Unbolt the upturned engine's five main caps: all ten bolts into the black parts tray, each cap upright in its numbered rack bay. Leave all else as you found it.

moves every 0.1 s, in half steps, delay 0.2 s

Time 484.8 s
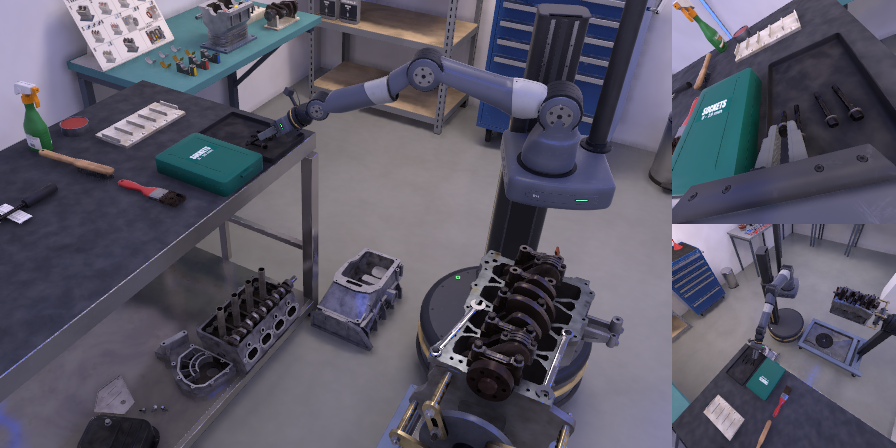C536 R445753703421557522539519590013e564681669

hold
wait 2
R503498496
R503496496
R503496496
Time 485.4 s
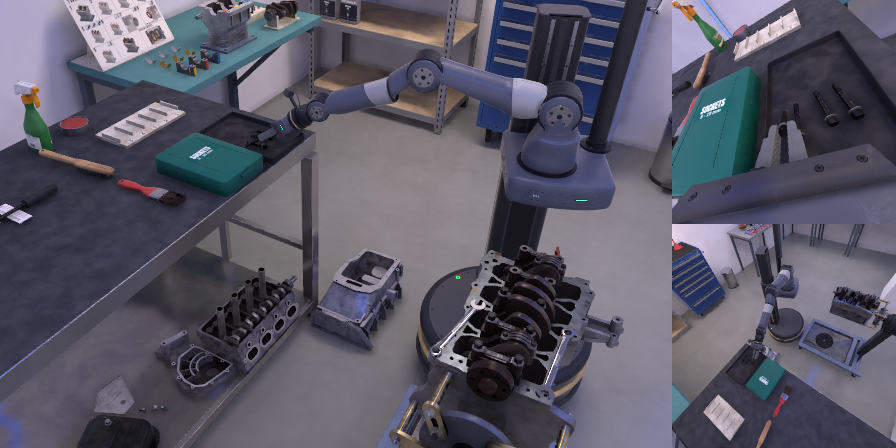C536 R445753703421557522539519590013e564681669

hold
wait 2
R502498500500500500515
R502498500500500500513
hold
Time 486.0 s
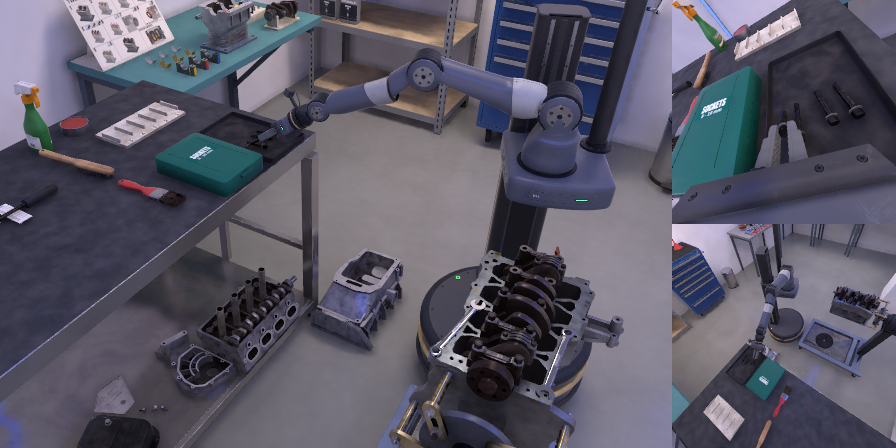C536 R445753703421557522539519590013e564680669

hold
hold
hold
hold
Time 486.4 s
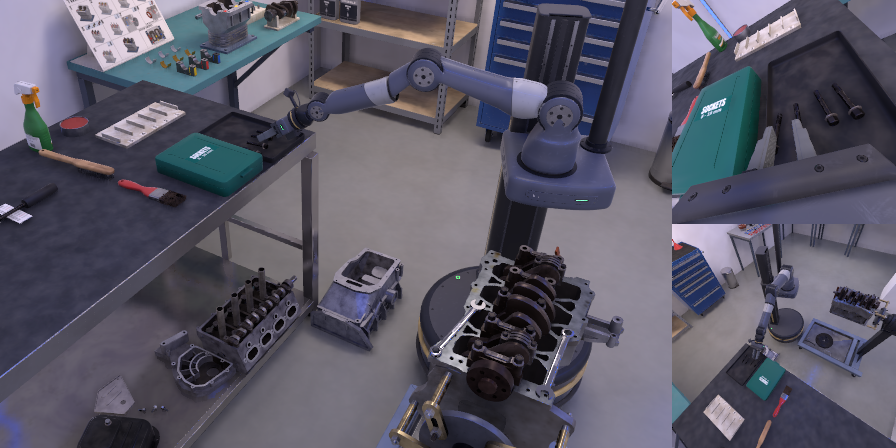C536 R445753703421557522539519590026e564680669

hold
R496468487498500500500
R490434470494500499500
R483408429486500500500
R482406391478500497500
R484412363474500497500
R491428354473502494495
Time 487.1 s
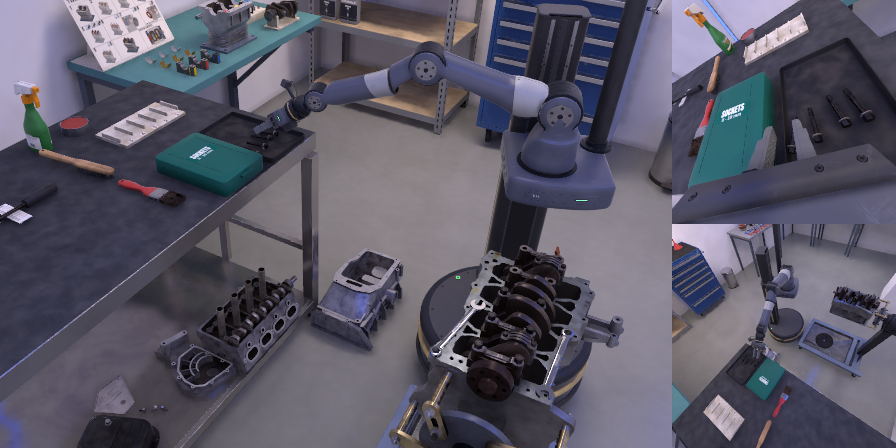C536 R442739692421559518539525588026e565669663

R500438347471502494500
R507442340471502492500
R517452339471504490500
R524458338471504490500
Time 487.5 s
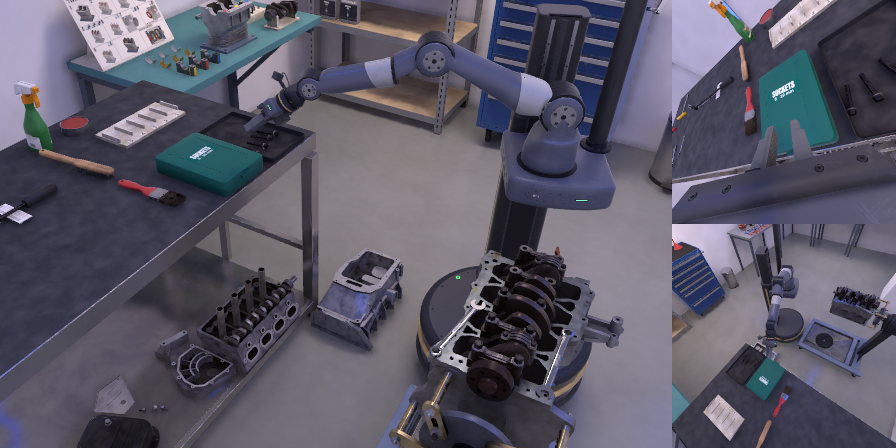C536 R441724660424565506542542581021e566659649

R531464343471504488500
R537468345471504488500
R545472343474506486500
R553474346476506485500
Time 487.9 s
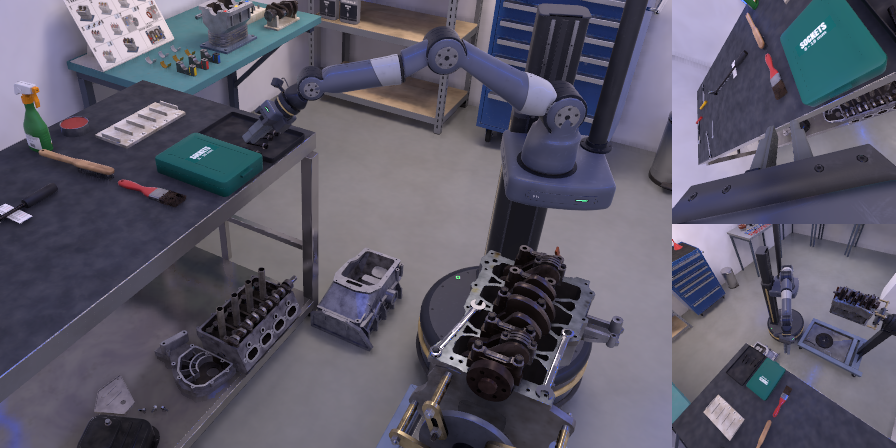C536 R446715626430571494548554569021e570653635

R557472346476506483500
R558470348476506483500
R568472350478508483500
R580472353478508481500
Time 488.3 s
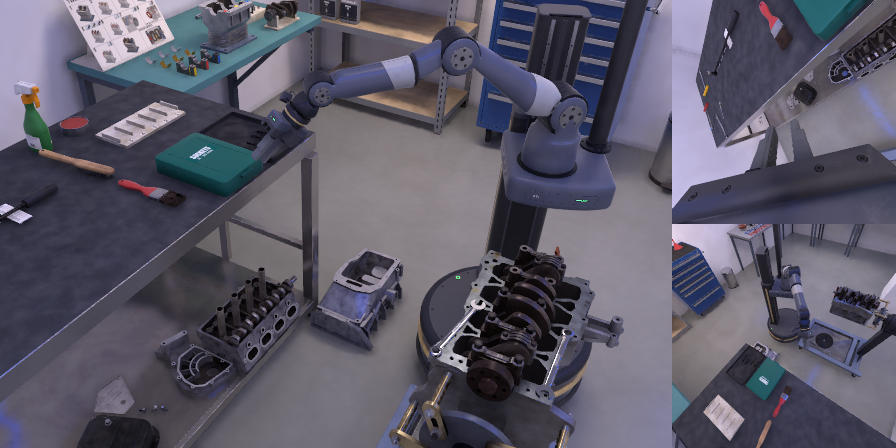C536 R457709592438576484558559556021e575649622

R587474360480508481500
R590478367483510480500
R599478366483510478500
R604480369485510478500
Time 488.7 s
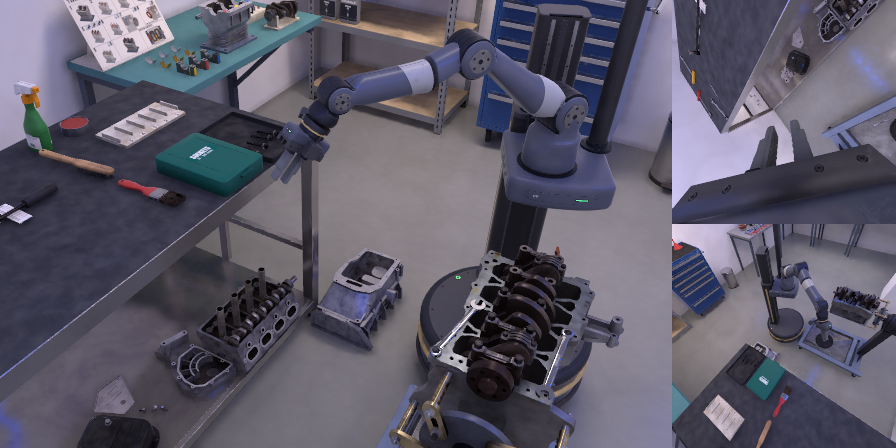C536 R474704561447581476570558542021e582645610

R613482378487510478500
R623480381489512478500
R627478394489512478500
R630480404491512477500
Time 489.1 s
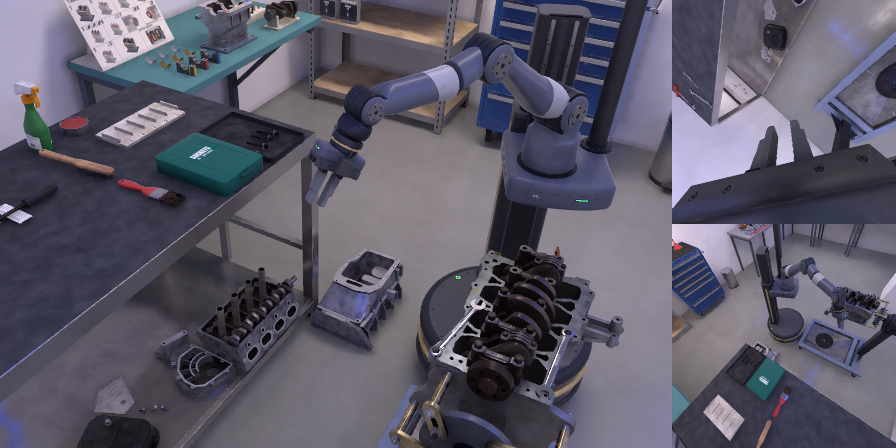C536 R497700533459586471582549530021e591642599

R633482411493514477500
R637484411495514477500
R642482420497514477500
R645480428497516477500
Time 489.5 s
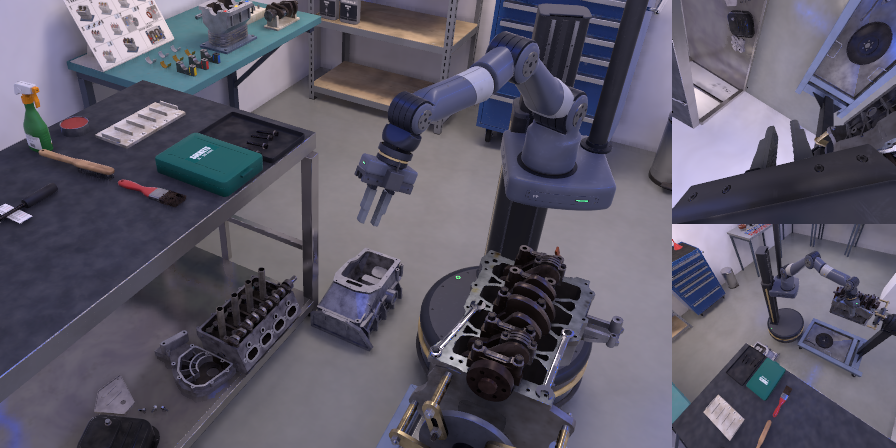C536 R529696509472591469592535517021e602639590

R650482435499516478500
R651486439501516480500
R657486444503516480500
R662488453505516480500
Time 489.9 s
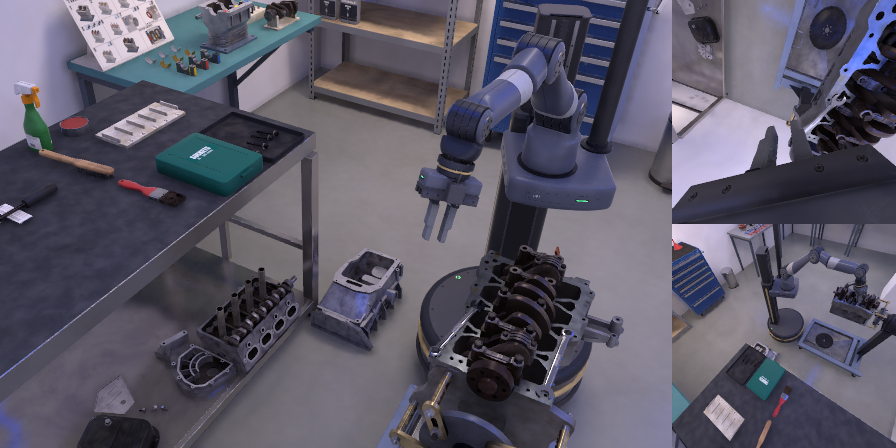C536 R557693496481594471597521507021e615636584

R666488464507518481500
R662488477508518483500
R665490488508520485500
R662494495510520487500
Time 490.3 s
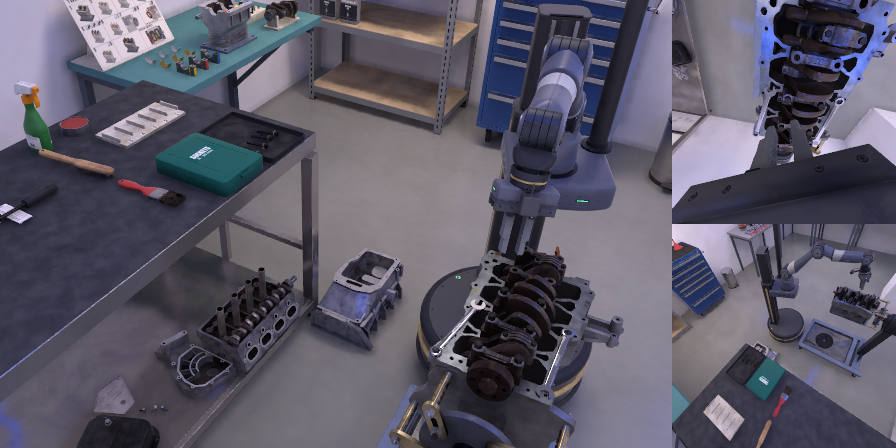C536 R592691486491597477600508494021e628635579

R663492503510520487500
R660494513512520487500
R658496525513520490500
R661500533513522492500
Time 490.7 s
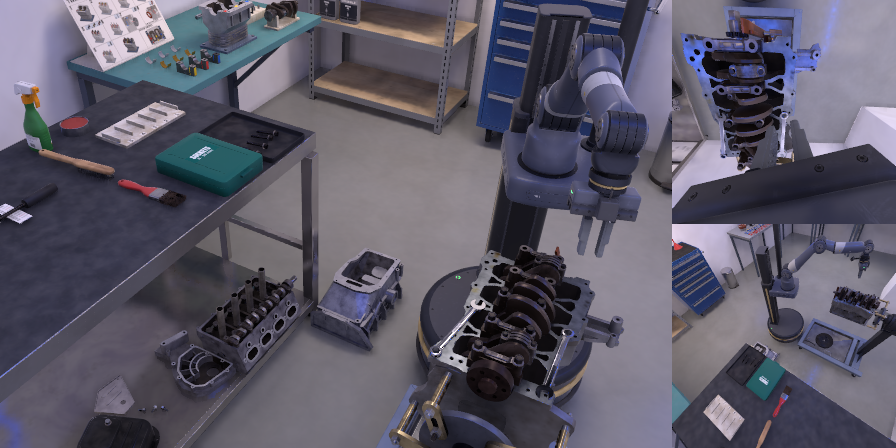C536 R628689485497599485598500479021e643632578

R658506541513522496500
R648514544514520498500
R612524539510516497500
R572532532506512499500
